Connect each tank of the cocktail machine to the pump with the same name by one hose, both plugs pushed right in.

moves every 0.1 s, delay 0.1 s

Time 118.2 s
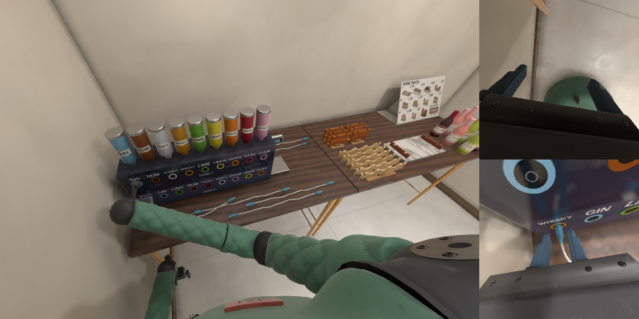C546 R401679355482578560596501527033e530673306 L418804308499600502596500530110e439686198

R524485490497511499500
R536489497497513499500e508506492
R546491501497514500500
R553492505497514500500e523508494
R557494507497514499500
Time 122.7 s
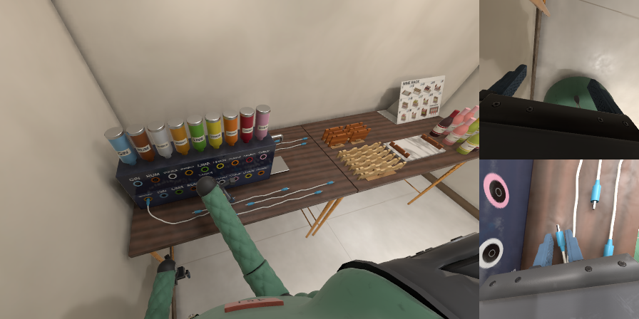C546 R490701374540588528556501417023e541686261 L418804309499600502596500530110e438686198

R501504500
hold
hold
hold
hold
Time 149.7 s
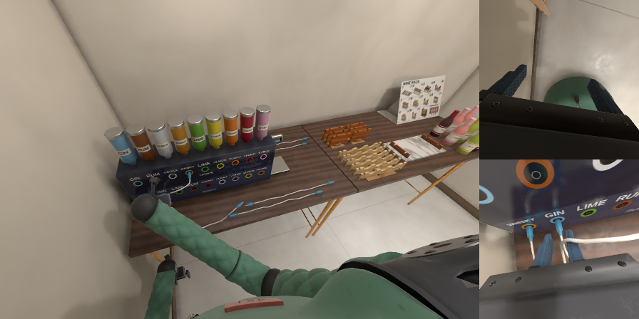C546 R420674355483578560597501526024e533683277 L418804309499600502596500530110e438686198

R513469481497506499500e495496512
R514469482497507499500e493496511
R515470482497506499500e493496512
R514474485498505499500e496495516
R511481491499504499500
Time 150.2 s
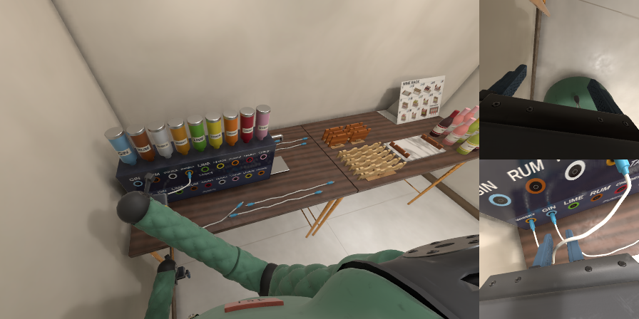C546 R425658344490581557599502516024e532681282 L418804309499600502596500530110e439686198

R506489496
hold
R501498499
hold
Re500498506
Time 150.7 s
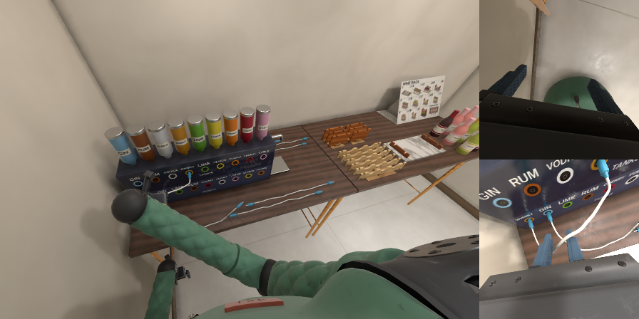C546 R428653342492582557599501512024e531680285 L418804309499600502596500530110e439686198

Re506496521
Re512492536
Re514489542
R501499499499500500500e513486543
R501499499e512485542
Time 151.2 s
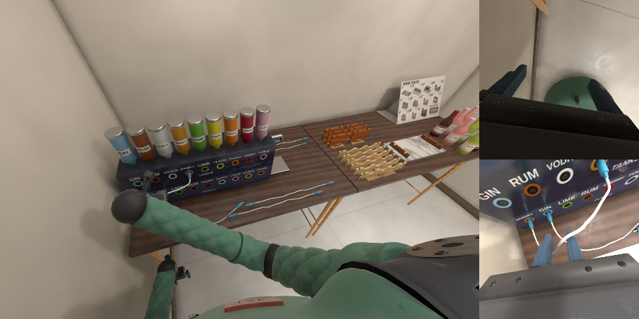C546 R428653342493582557599501512024e536678297 L418804309499600502596500530110e439686198

Re511484541
Re510482540
Re510480540
Re509479539
Re508478538
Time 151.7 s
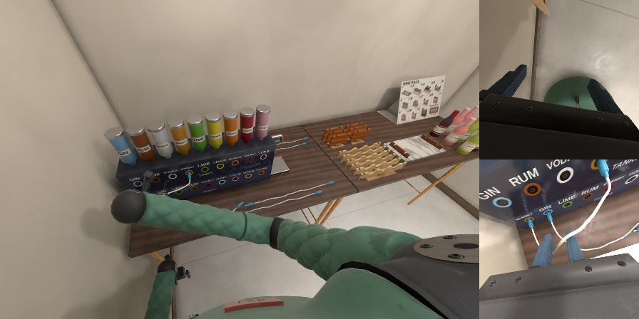C546 R428653342493582557599501512024e542669318 L418804308499600502596500530110e439686198

Re507477536
Re506475535
R501498499e505474534
Re504473533
Re503472533
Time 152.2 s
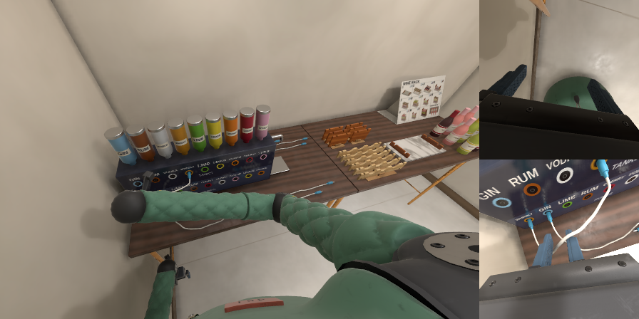C546 R427653342493582557599501512024e545656337 L418804308499600502596500530110e438686197

Re503470532
Re502469530
Re501467530
Re500467528
Re499465528
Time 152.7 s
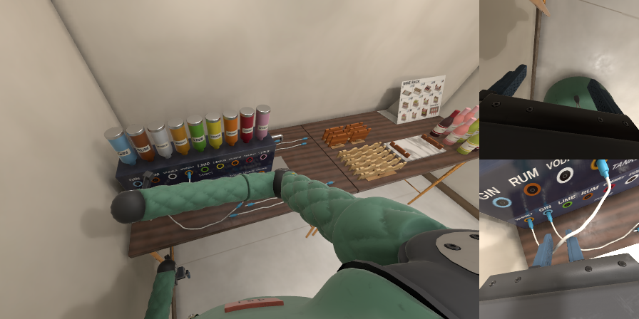C546 R427653342493582557599501512024e546640354 L418804308499600502596500530110e438686197

Re498464526
Re497464524
Re496462523
Re495461522
Re494461520
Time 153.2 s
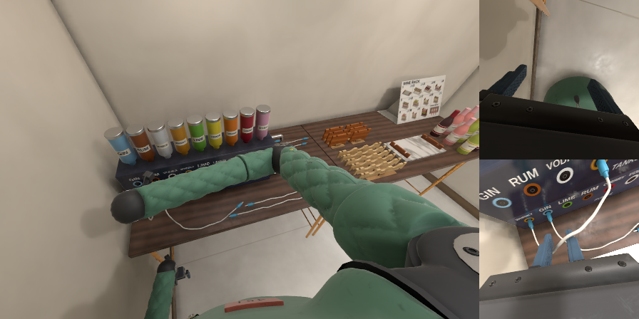C546 R427653342493582557599501512024e544620367 L418804308499600502596500530110e438686197

Re493460519
Re493464515
hold
hold
hold
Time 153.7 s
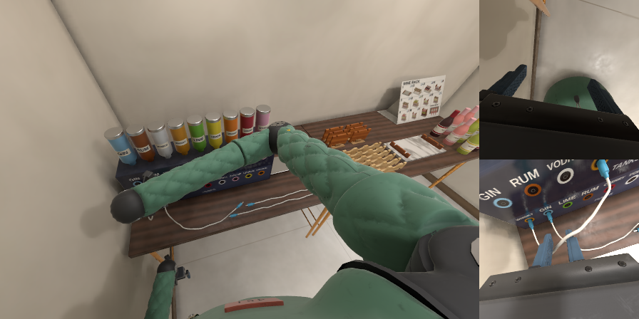C546 R428653341493582556599501512024e541603375 L418804308499600502596500530110e439686197

hold
hold
R502498499500500500503
R503497499499500500500
R504495499498501500500
R504494499498501500507
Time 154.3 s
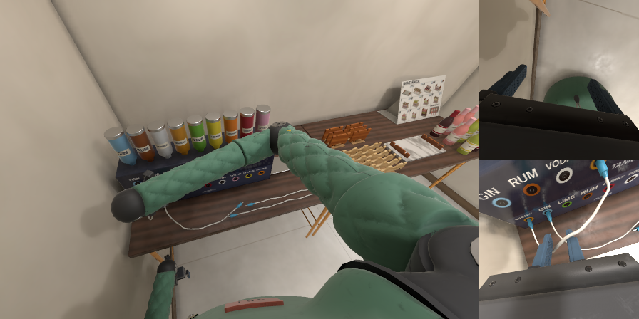C546 R428653341493583555599501512027e541603375 L418804308499600502596500530110e439686197

R505494499498501500500
R505494499498501500500
R505494499497502500500
R505494500497502500505e504497502
R505494500498501500500
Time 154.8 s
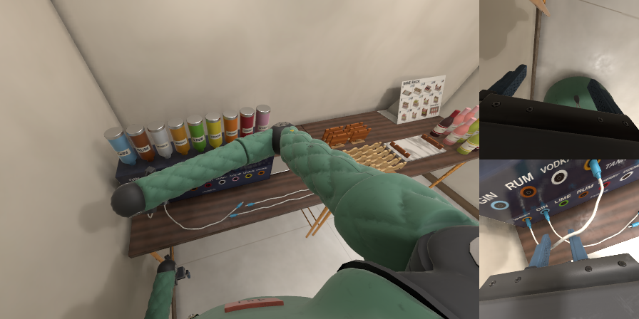C546 R430650341494586551600501509037e543604375 L418804308499600502596500530110e438686197

R505494500498501500500e504493503
R505495499498501500500
R505494500498501500500e504493503
R505494500498501500505
R505494500497501500500e503492503
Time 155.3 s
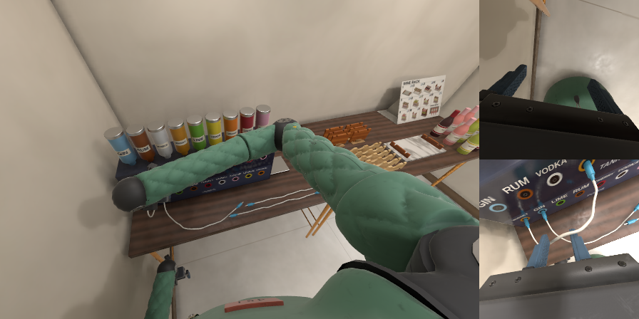C546 R432647342495587548600501507042e545600377 L418804308499600502596500530110e438686197

R505494499497502500500
R505493499e503493503
R505494498498501500505e503492503
R504494499497501499500
R504494500497501499500e504493502
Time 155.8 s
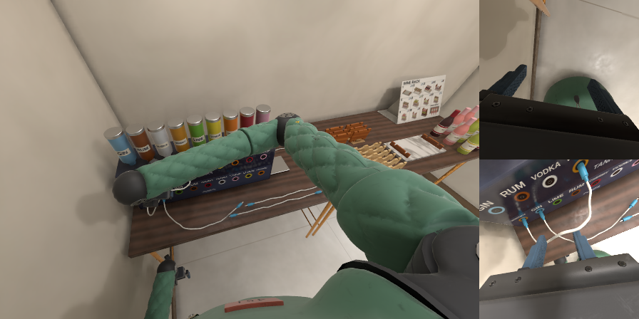C546 R434645341497590544600501505047e546596378 L418804308499600502596500530110e438686197

R505495500498501500500
R505494499498501500500e504493503
R505495499497501500506e504493504
R505494500498502500500
R505494499498502500500e504493502
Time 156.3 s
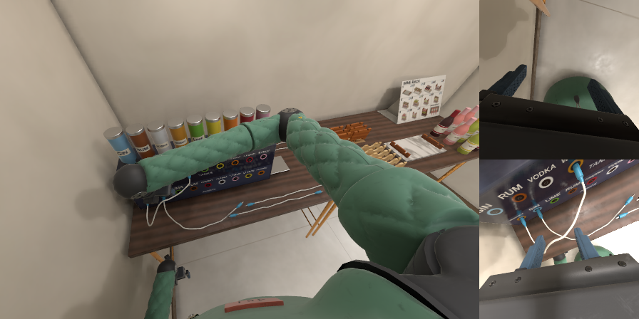C546 R435642342498592540600501503053e548592380 L418803308499600502596500530110e438686197

R505494499498501500500
R505494499497501500500e505491503
R505495499497501500500e504490504
R504494500498501500505e503487504
R503496499
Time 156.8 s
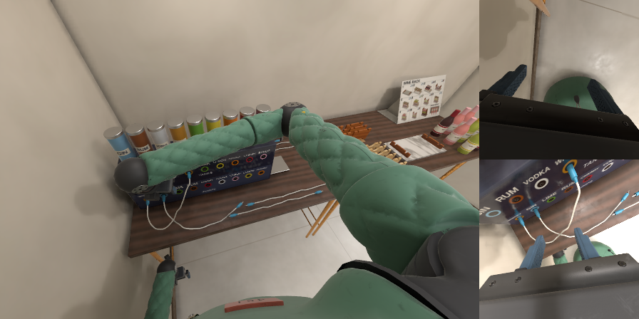C546 R437639342499593536600501500053e549588381 L418803308499600502596500530110e438686197

hold
R501499498499500500497
hold
hold
R502499500
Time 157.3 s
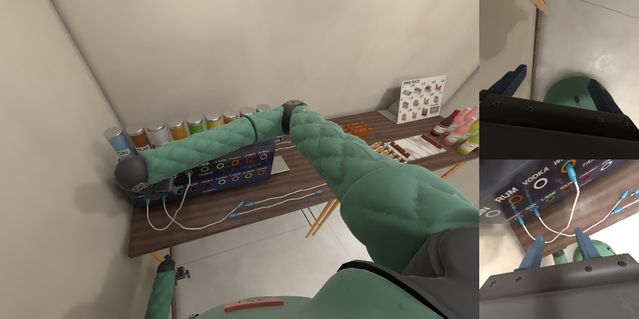C546 R437639341499594535600501500055e550586382 L418804308499600502596500530110e438686197

hold
hold
hold
R513499503501503500497
R525500508502505500493e523498502
R537501513502508500500e532493503
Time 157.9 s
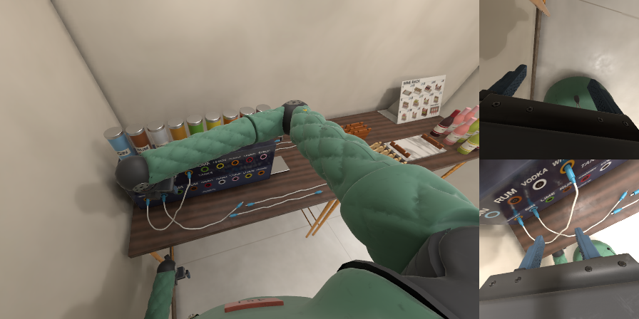C546 R439639342500594535600501498055e552587382 L418804308499600502596500530110e439686197

R542502515502509499496e534478506
R542504515503510499500e535479505
R539505515503510500496
R538508513502510500500
R538509513502510499497e535503496
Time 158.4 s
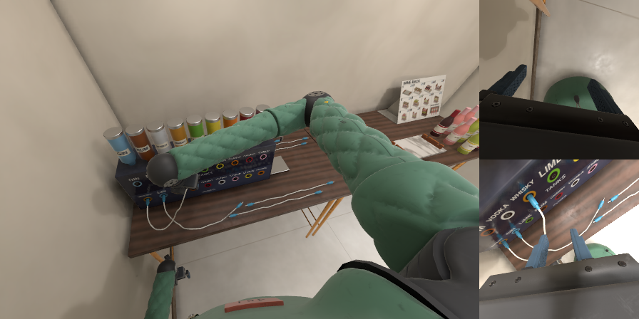C546 R458642350506592539598501482040e569580383 L418804308499600502596500530110e438686197

R538513512503511499500
R535517510503512499496
R533523509502512499500e526512493
R532527509502512499497
R531532508502513498500
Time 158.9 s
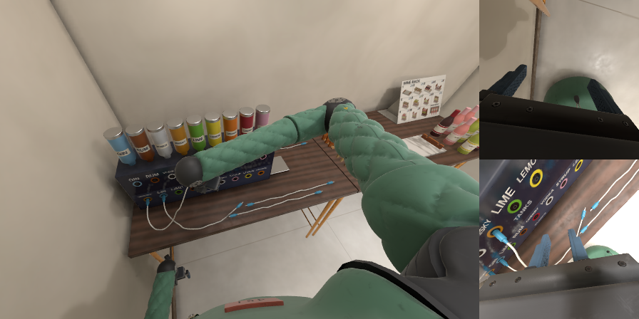C546 R476651357516590540593501463033e586584380 L418803308499600502596500530110e438686197

R529534507502512498497e519517490
R527537506502512499500
R524537505502512500500e514518490
R521538502502511499500
R517534501501509499500
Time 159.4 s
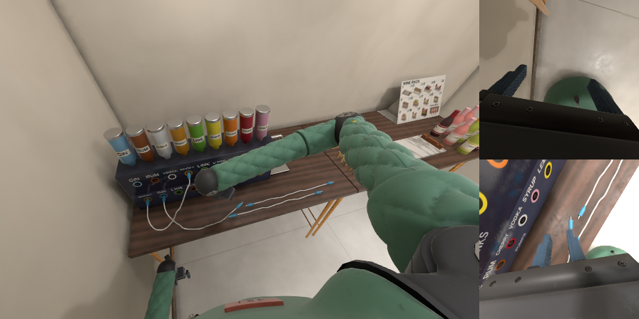C546 R491671361527588538582500442027e596594374 L417804308499600502596500530110e438686197

R515537499501509500500e506520490
R513538498500508500503
R509532497500506500500
R505524498500504500500e499513495
R501511499500502500496
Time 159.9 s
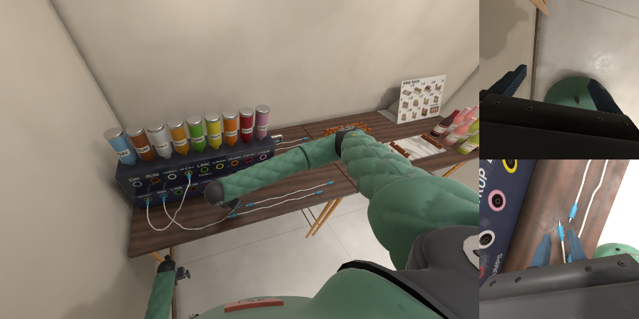C546 R498690362533588534572500430030e599605369 L417804308499600502596500530110e438686197

hold
hold
hold
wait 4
R499499498
R498499498
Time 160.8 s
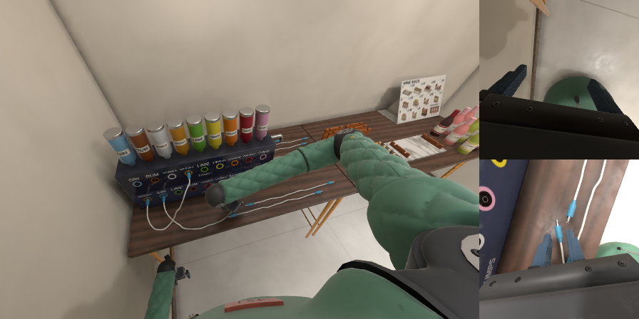C546 R499693362534588534571500429026e599606369 L417804308499600502596500530110e438686197

hold
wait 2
R501500500
R502501502
R502502503
R502503503501501500500
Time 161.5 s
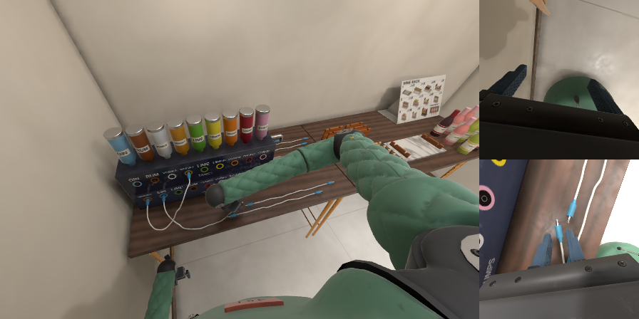C546 R499694362534588534571500429026e599606369 L417804308499600502596500530110e438686197

R502503502
R502503501500500500503
R502503501500500500500
R502504501
R501504501500501500496
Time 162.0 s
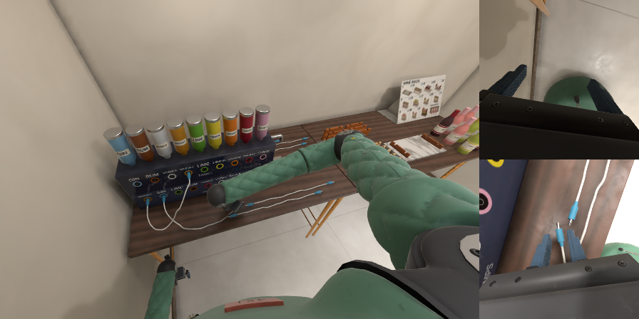C546 R500696364534588534570501429029e600607368 L417804308499600502596500530110e438686197

R500504500
R500505500
R500505500e498500501
R500504499
R500504499
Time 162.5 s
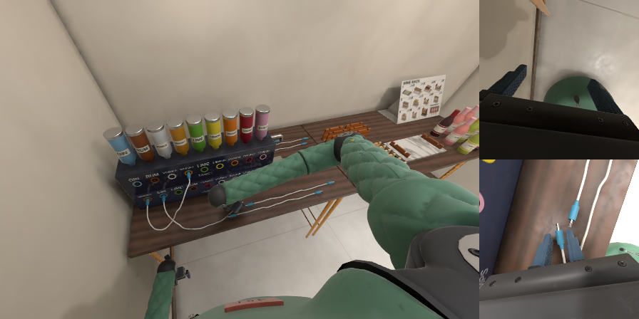C546 R500700365534588534569500428025e600608368 L417804308499600502596501530110e438686197

R500505499
R500504499
R500504499
hold
R500500499
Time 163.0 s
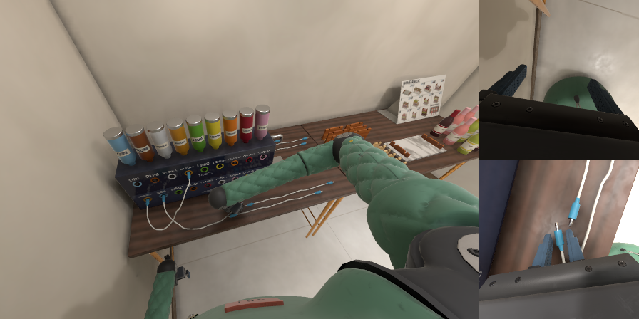C546 R500703365534588534569500428025e599609367 L417804308499600502596500530110e438686197

R500499499
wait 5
R500499499500500500475
R500498499
hold
hold
hold
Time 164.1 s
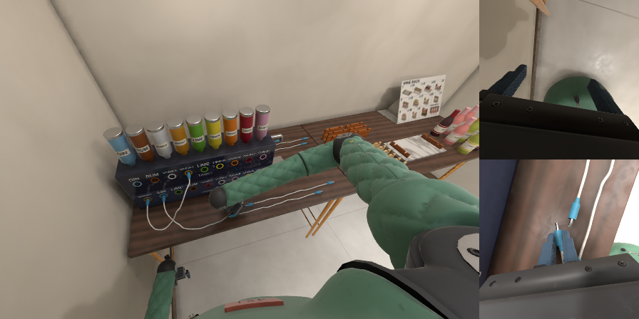C546 R501703365534588534570500428013e600609367 L417804308499600502596500530110e438686197

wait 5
R498489497500499500500
R496479496500497500500
R495471494500496500500
R493467493500494500500e498485508
R489466492500491500500
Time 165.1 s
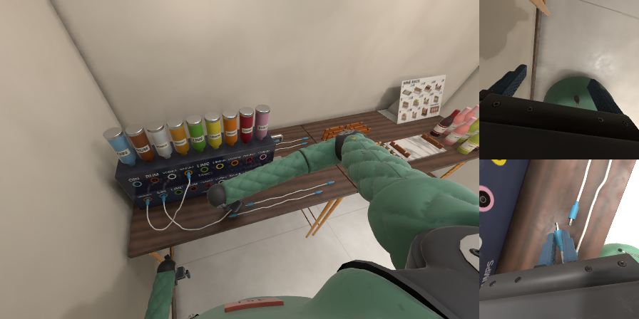C546 R499693363532588535573501432013e600607368 L417804308499600502596501530110e438686197

R485467491500489500500
R480468489500487499500e486484510
R477470488500486499500
R474472487500487500500
R472472486500486500500e477487511
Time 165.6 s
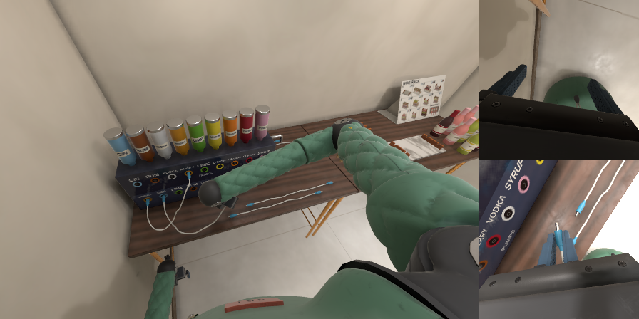C546 R490678358524588541586500450013e595599373 L417804308499600502596500530110e438686197

R470474487500486500500
R468475487500486500500e472487510
R468479487500487500500
R468481488500488500500e471490508
R467483488500488500500
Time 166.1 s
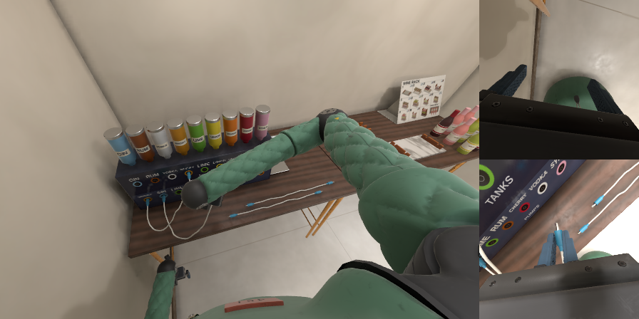C546 R475665351513588546596500473013e582592378 L418804308499600502596500530110e438686197

R466482489500489500500e470490506
R465483489500489501500
R463485489500489501500e468491504
R464488489500489500500
R463488488500489500500
